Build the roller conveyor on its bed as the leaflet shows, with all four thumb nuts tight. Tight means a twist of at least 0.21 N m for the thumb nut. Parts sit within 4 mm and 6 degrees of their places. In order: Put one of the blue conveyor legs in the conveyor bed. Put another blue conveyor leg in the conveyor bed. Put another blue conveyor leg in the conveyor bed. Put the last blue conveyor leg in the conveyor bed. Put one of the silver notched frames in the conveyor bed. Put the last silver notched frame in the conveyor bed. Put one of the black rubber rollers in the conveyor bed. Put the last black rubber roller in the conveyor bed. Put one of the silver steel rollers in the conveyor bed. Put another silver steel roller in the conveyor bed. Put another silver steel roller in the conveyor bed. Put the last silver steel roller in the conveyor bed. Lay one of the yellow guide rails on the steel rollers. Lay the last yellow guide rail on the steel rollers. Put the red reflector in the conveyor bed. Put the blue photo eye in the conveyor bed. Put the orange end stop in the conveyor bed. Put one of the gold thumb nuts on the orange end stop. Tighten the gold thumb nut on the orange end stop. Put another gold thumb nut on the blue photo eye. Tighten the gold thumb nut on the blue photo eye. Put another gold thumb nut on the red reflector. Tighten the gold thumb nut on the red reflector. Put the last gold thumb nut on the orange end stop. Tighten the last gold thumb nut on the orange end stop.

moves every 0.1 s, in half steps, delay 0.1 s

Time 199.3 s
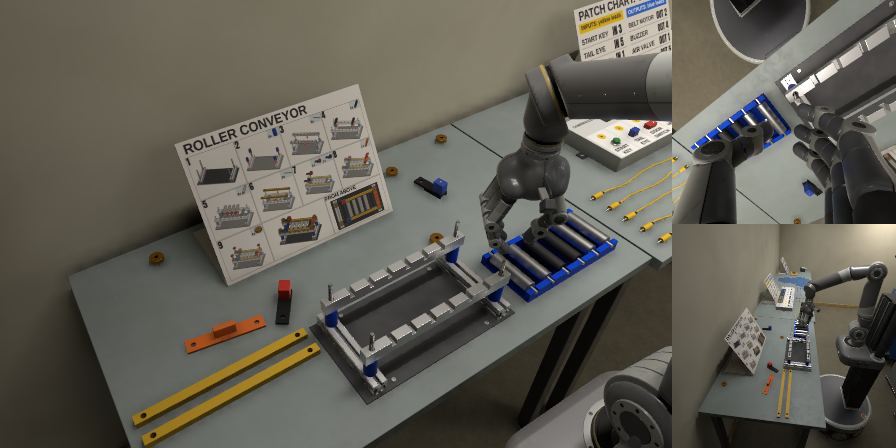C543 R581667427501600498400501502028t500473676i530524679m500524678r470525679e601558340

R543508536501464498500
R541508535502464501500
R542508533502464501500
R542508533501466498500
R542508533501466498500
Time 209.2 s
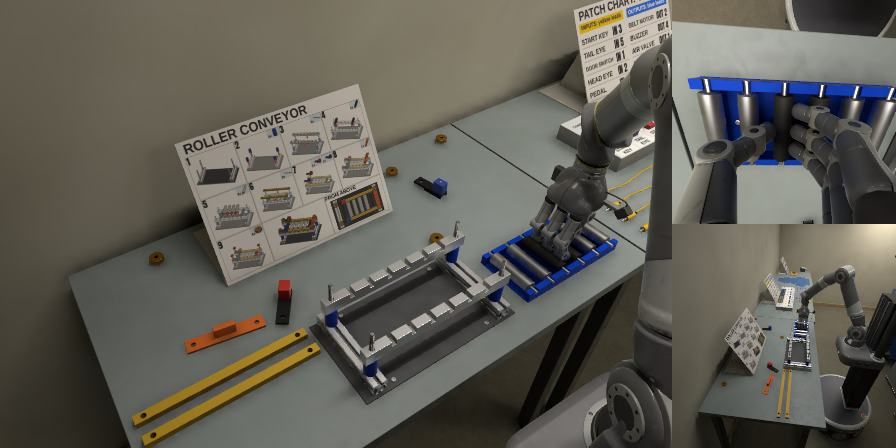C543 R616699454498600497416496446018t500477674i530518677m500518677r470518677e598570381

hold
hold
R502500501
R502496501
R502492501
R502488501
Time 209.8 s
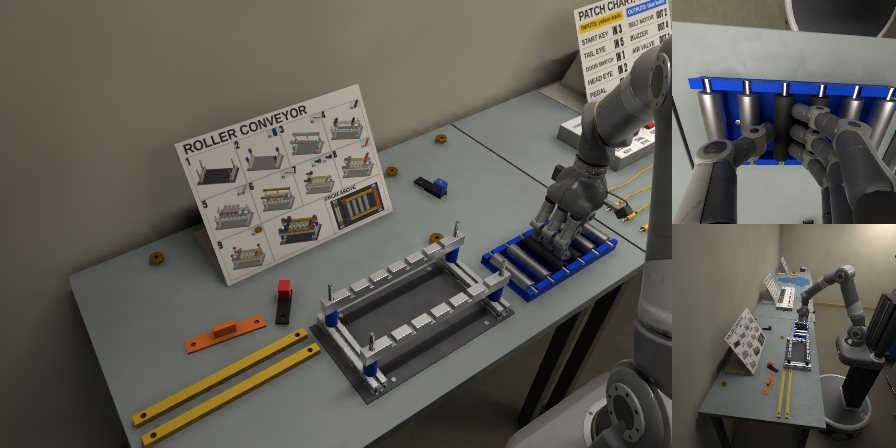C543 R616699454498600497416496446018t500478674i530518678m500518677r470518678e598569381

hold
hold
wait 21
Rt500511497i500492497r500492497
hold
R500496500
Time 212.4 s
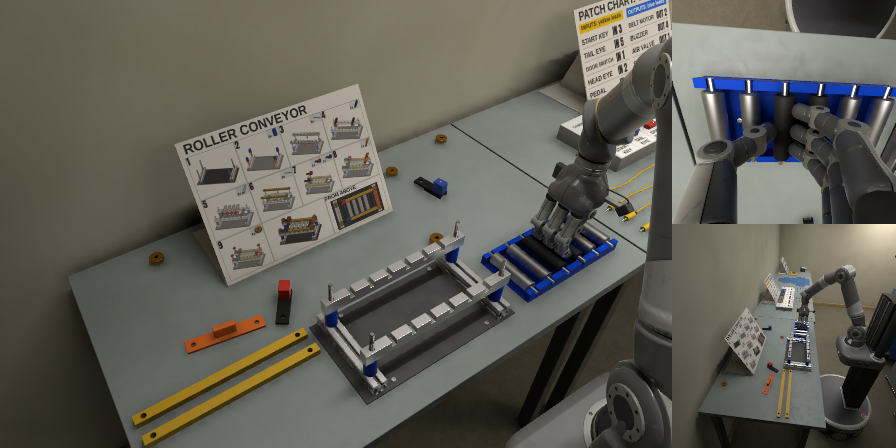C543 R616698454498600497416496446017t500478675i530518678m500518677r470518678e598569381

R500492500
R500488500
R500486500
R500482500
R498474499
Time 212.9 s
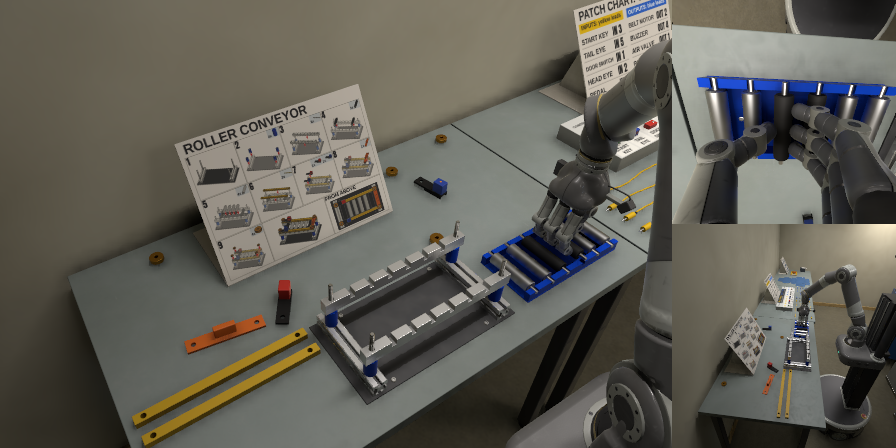C543 R616695454498600497416496446017t500478675i530518678m500518677r470518678e599568379

R498468499
R499466502
R487464497
R467456487
R453452479
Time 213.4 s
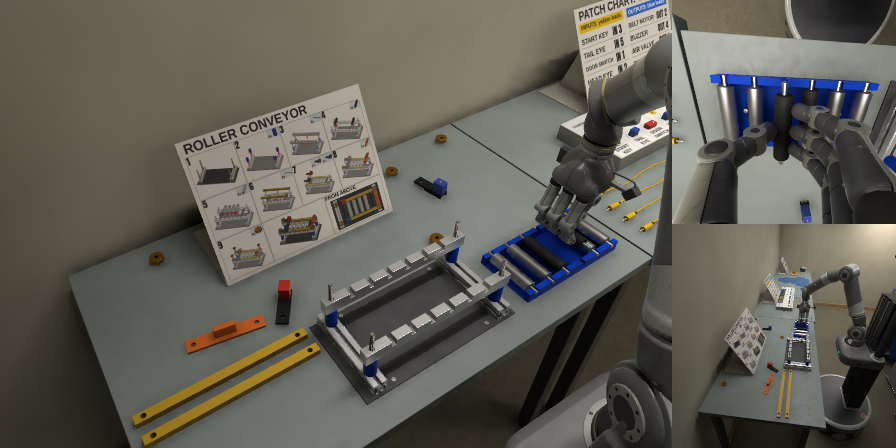C543 R614686453498600497416496446017t500478675i530518678m500518677r470518678e598565372

R449450478
R449450478
R447450476499500502500
R447456476
R446470475
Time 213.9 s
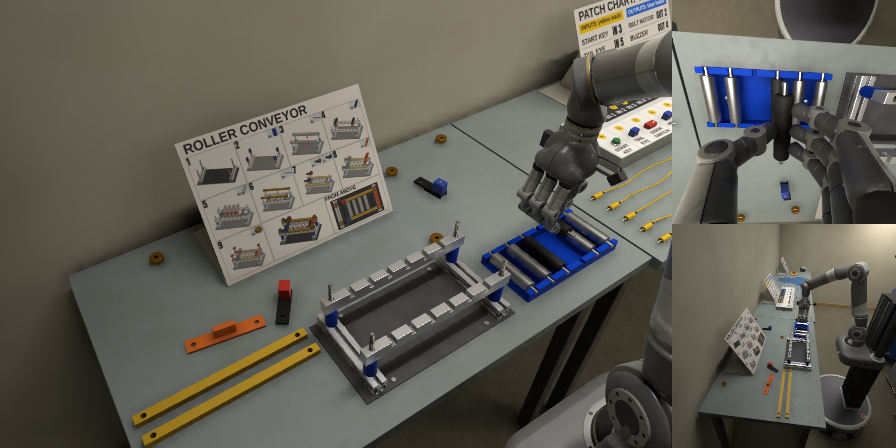C543 R600672447497600497416496446017t500478675i530518678m500518677r470518678e598561359

R444480474
R444484474
R446484475
R449484475
R447482474500500503500
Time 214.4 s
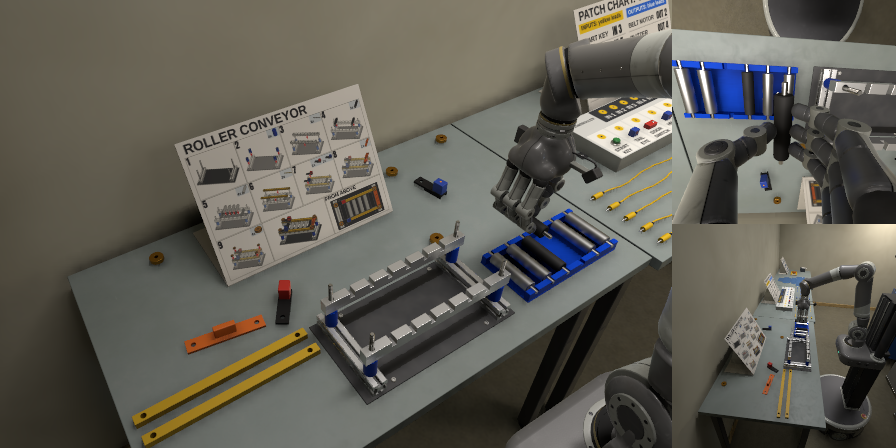C543 R585667440497600497416496446017t500478675i530518678m500518677r470518678e598559351

R444482474
R445486472
R449494471
R452498470
R454500471
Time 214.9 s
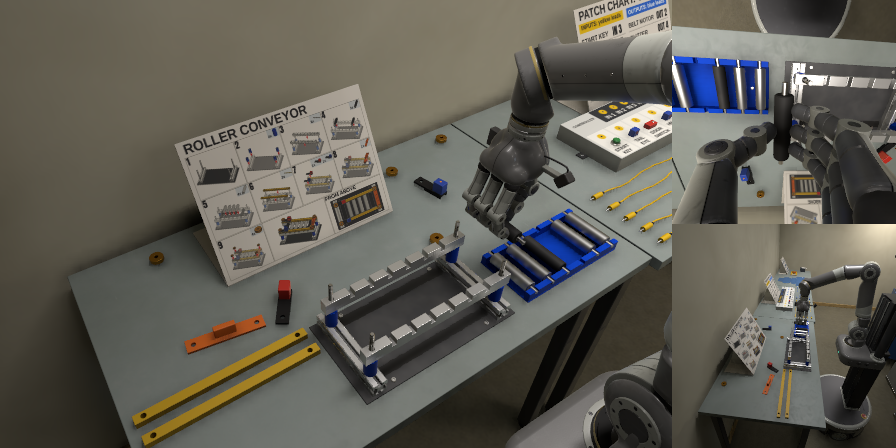C543 R570664432497600498416496446017t500478675i530518678m500518677r470518678e598558345

R454500471
R453498469
R461504472
R476516481t500512495m500494499
R489524491
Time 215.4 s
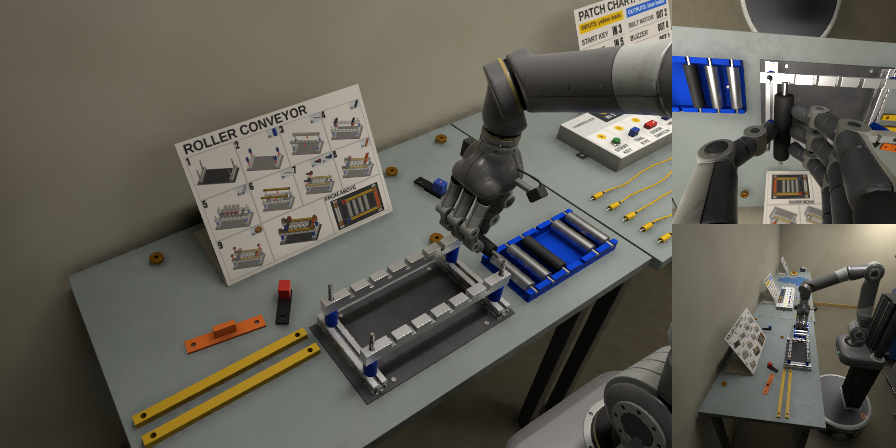C543 R558665424497600498416496445017t500478675i530518678m500518677r470518678e598558343

R491524493
R492524494
R497526495
R501528498
R501526498
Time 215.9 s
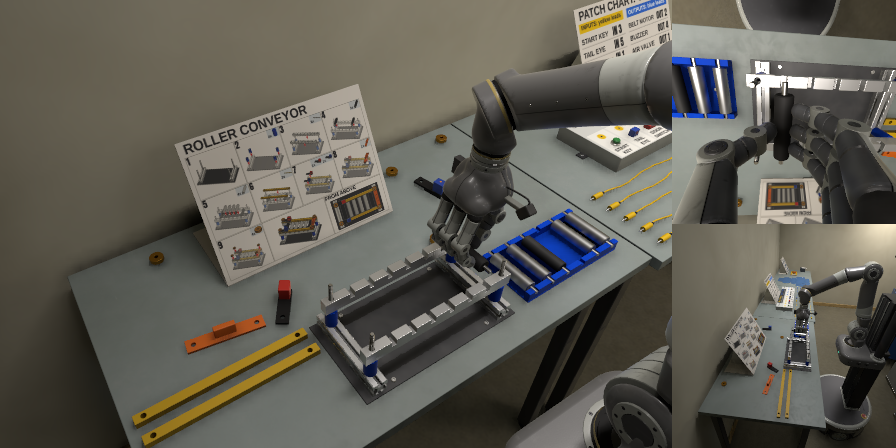C543 R557672423496600497416495446017t500478675i530518678m500518678r470518678e597559345

R501520498
R500510500
hold
hold
hold
R500502500502502501500
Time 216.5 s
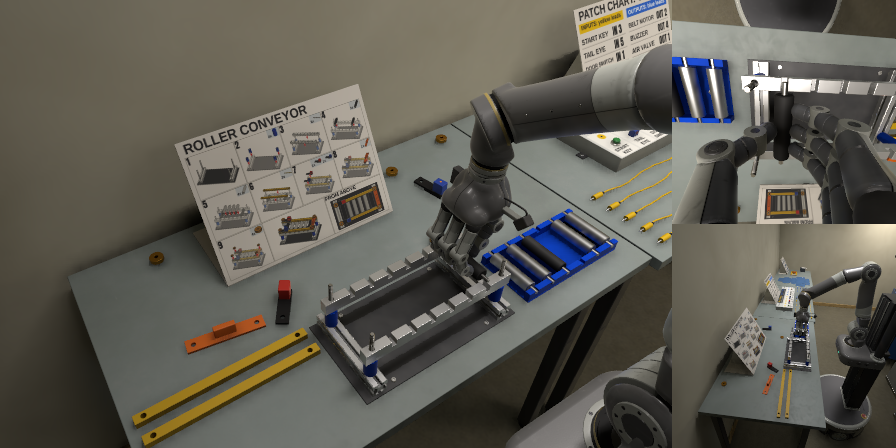C543 R557676423496600497416495445017t500478675i530518678m500518678r470518678e596559346

hold
R501502498500502500500
R501504498
R500508500
R500508500
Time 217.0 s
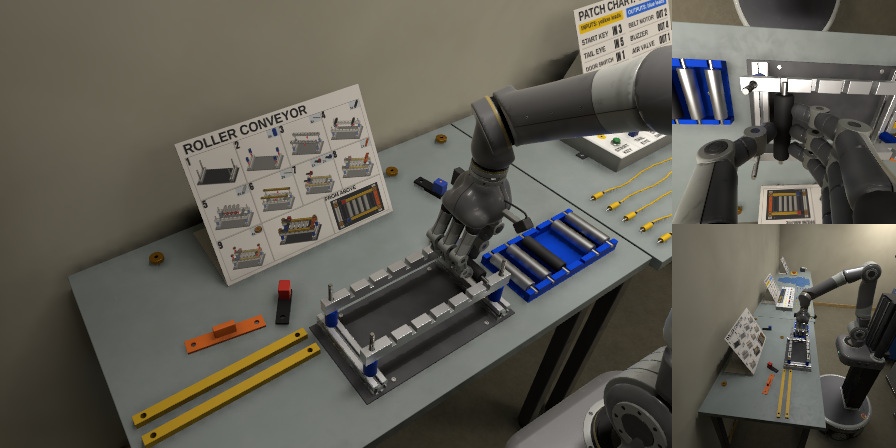C543 R557677422496600498416495447017t500478675i530518678m500518678r470518678e596559347

R500506500
R500506500
R500508500
R500508500
R500508500
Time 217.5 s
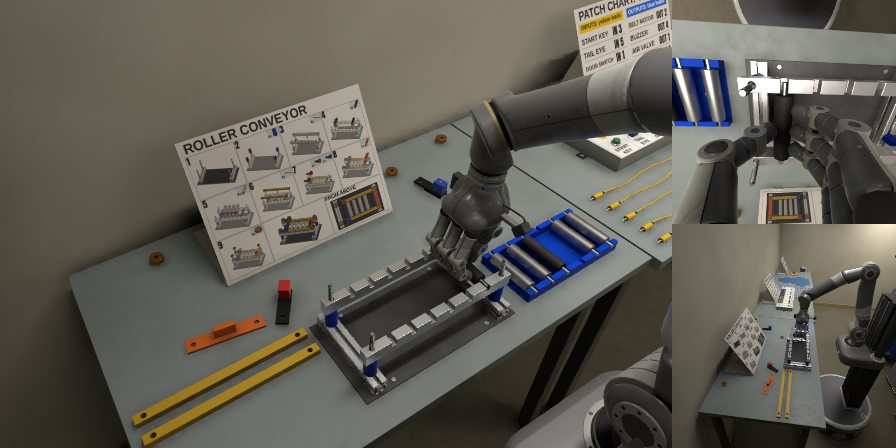C543 R557680423496600498416495447017t500478675i530518678m500518678r470518678e595559348

hold
hold
hold
Rt500509497i500494498m500495498r500494498
R500500500t500503499i500498499m500498499r500498499
Rt500499500i500501500m500501500r500501500
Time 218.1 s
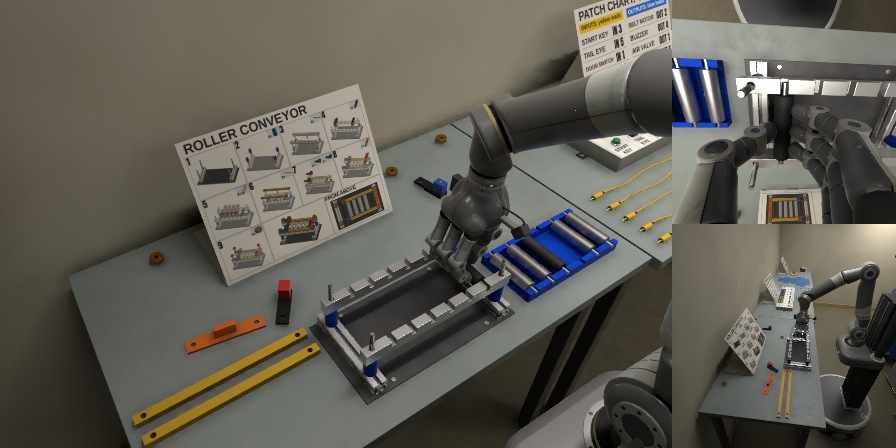C543 R557680423496600498416495447017t500478675i530518678m500518678r470518678e595559348

Rt500498500i500502500m500502500r500502500
Rt500497500i500504500m500504500r500504500
Rt500496500i500506500m500506500r500507500
Ri500506500m500506500
hold
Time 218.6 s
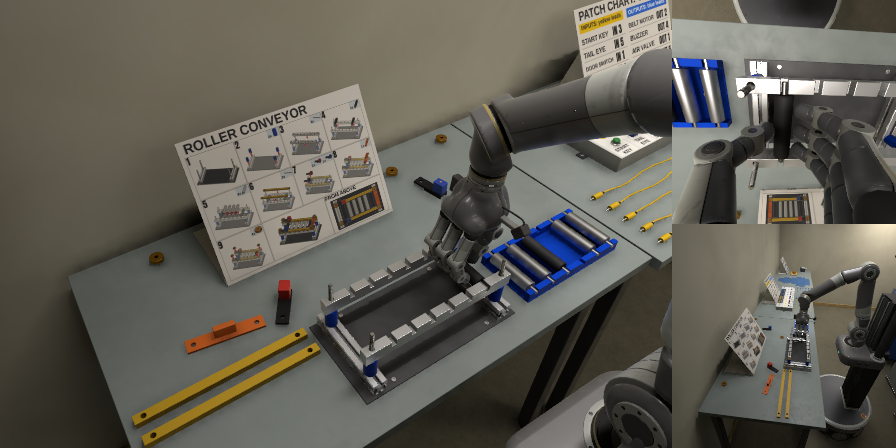C543 R557680422496600498416495447027t500474675i530524678m500524678r470524678e595559348

Rt500498500
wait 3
R500498500
R500488500
R501476498
R501466498
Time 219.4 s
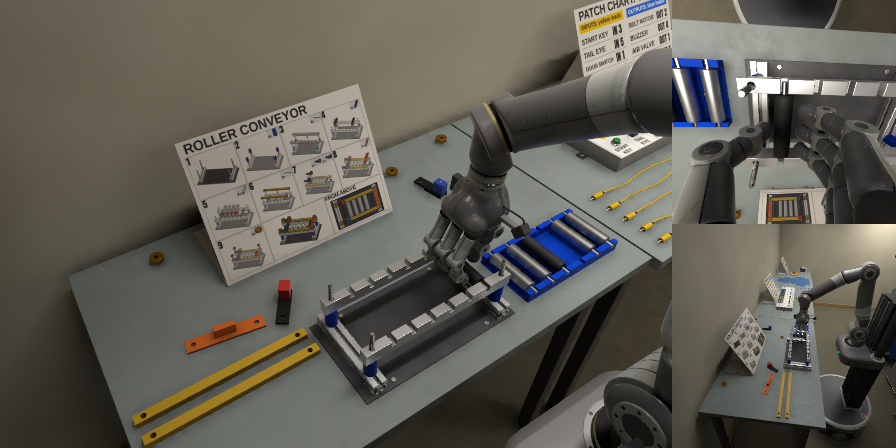C543 R557679423496600498416495447031t500472675i530526678m500526678r470526678e596559347

R502460501
R500458503
R500462500
R500478500
R500494500
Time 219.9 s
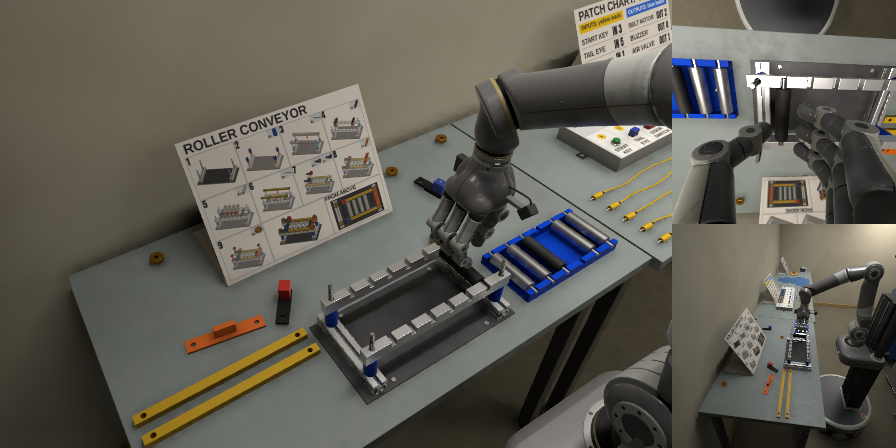C543 R557668422496600498416495447031t500472675i530526678m500526678r470526678e598558342

hold
hold
R521490512
R543482526
R554480532
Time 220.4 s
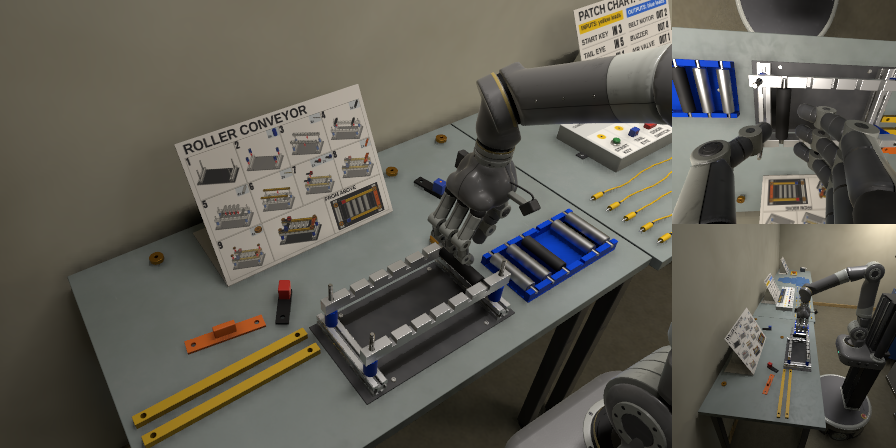C543 R560667424496600498416495447031t500472675i530526678m500526678r470526678e599558343

R554484532t500501500i500499500m500499500r500499500
R559498531498500503500t500502500m500498500
R567512532495500506500m500499500
R571518533493500509500t500503500i500498500m500498500r500498500
R569518531493500509500t500499500i500501500m500500501r500501500
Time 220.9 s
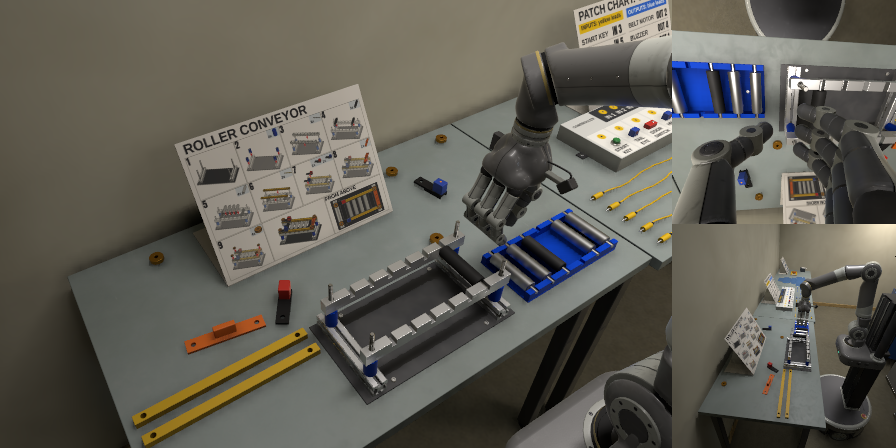C543 R577666433492600495416491447028t500473675i530525678m500525678r470525678e598559349

R569518531494498508500t500503500i500498500m500497500r500498500
R568520530494498508500t500499501i500500501m500501500r500500501
R559530528m500501500
R550540527r500501500
R544544525
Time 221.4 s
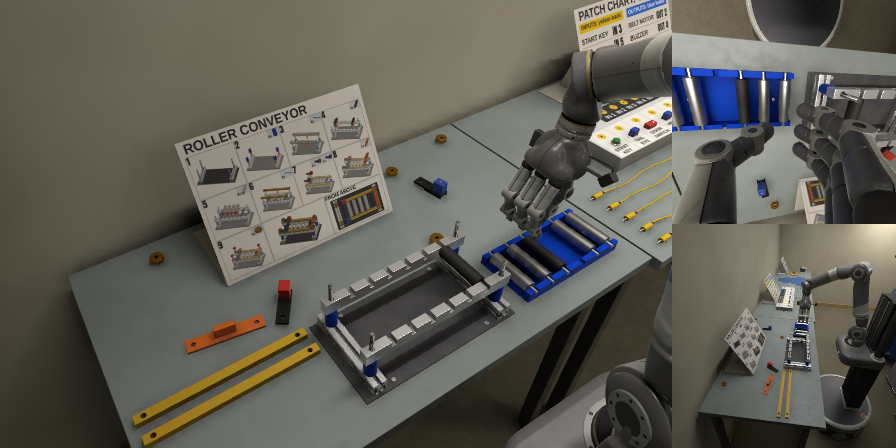C543 R594673442485598489417482447027t500474676i530525679m500524678r470524678e598562362

R544544525
R544544522
R542544521
R526538513
R508534503
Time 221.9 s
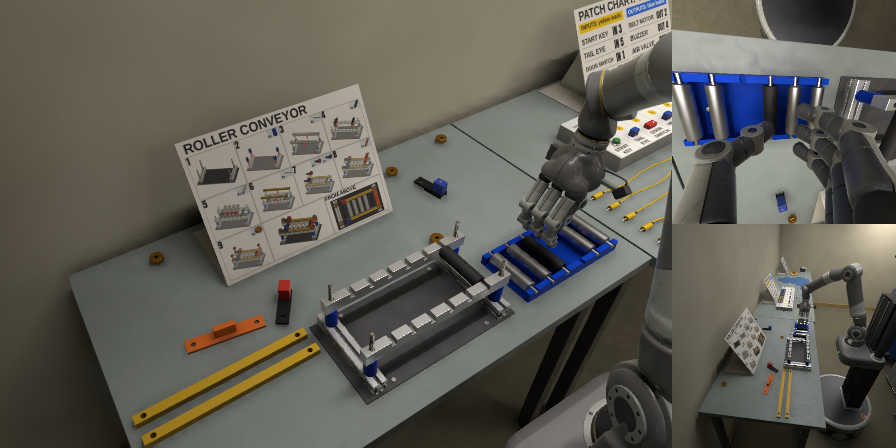C543 R606685448485598489417482447028t500474676i530525679m500525678r470525678e599566374

R498532499
R500530500
R502518501
R500506500
hold
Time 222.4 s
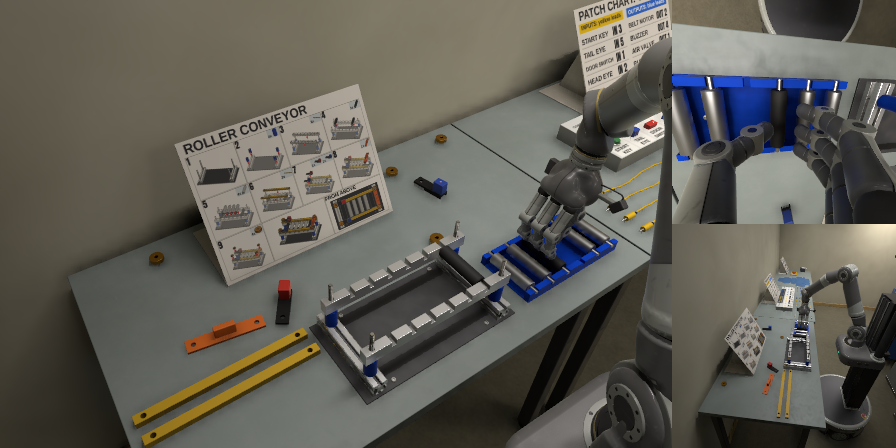C543 R606692448486598489417482447028t500474676i530525679m500525678r470525678e598567377

hold
R502508501
R504516501
R504522501497500500500
R504522501
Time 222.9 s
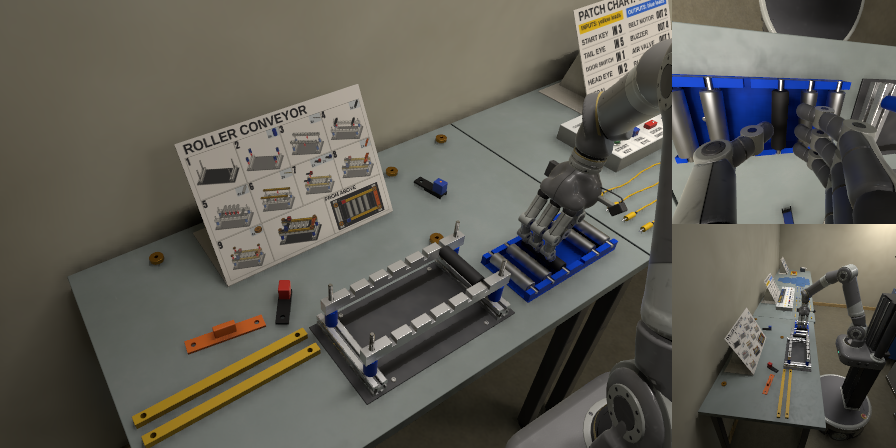C543 R607694448486598489417482447028t500474676i530525679m500525678r470525678e598569379

R502516501
R500510500
R500508500
R498508499
R500508497
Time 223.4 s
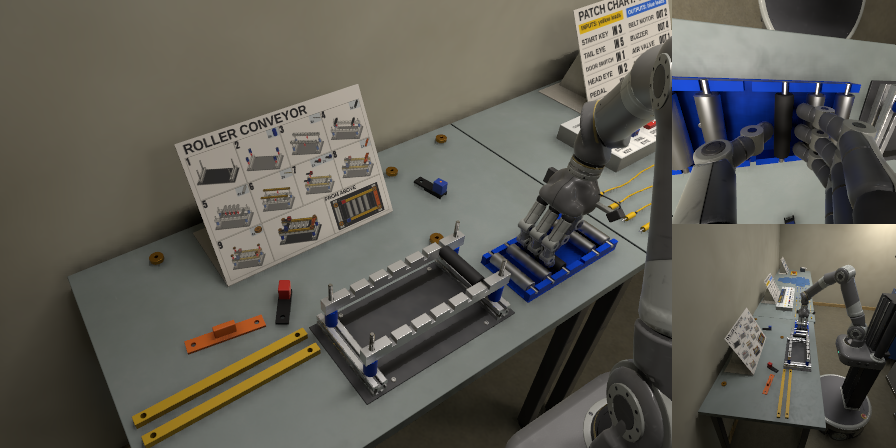C543 R607698448486598488417482447028t500474676i530525679m500525678r470525678e599570381

R500508497
R500506500
hold
hold
hold
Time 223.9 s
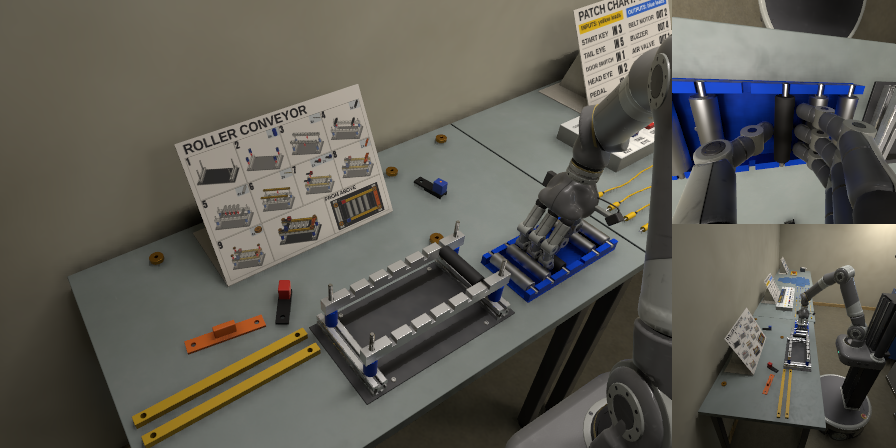C543 R607700448486598488417482447028t500474676i530525679m500525678r470525678e599570382

Rt500505500i500495500m500495500r500496500
Ri500494500m500494500r500495500
Rt500505500i500494499m500494500
Rt500500499i500498499m500498499r500495500
Rt500504499i500497499m500498499r500499500
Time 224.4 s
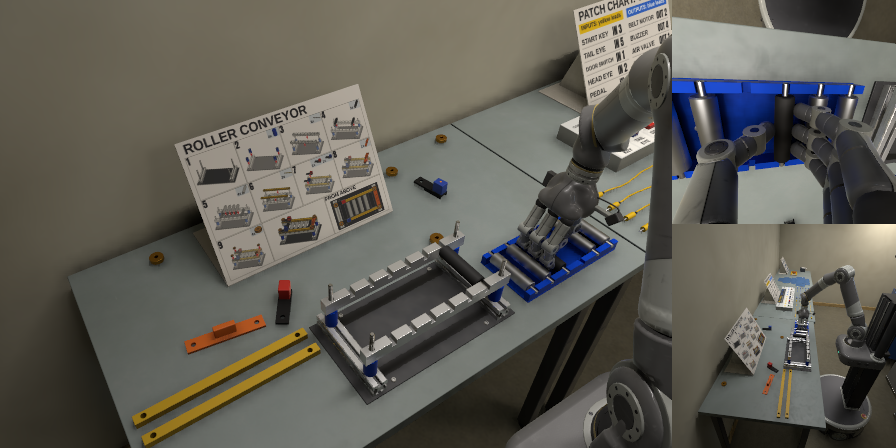C543 R607700448486598489417482447022t500476676i530520679m500520679r470521678e599570382

Rt500509497i500495498m500495498r500497499
Rt500515495i500492498m500493498r500495498
Rt500516494i500491497m500491497r500493497
hold
hold
R500492500
